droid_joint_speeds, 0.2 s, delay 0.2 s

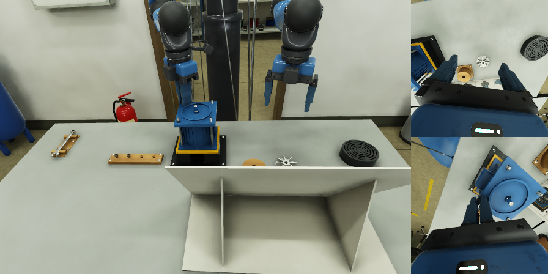R joints -16 -1 106 0 -105 65, 417 -117 164, 0 0 -100, 75 66 0, 10. L joints -7 5 101 0 -105 -13, 460 171 169, 0 0 -100, 34 94 0, 94. Torso joints 840. Camera 1042 -4 525, -78 -7 -63, -5 100 -6

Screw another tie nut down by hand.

[0.01, 0.00, 0.00, 0.00, -0.02, 0.00, 0.90, 0.00, 0.00, 0.00, 0.00, 0.00, 0.00, 0.00, 0.000]
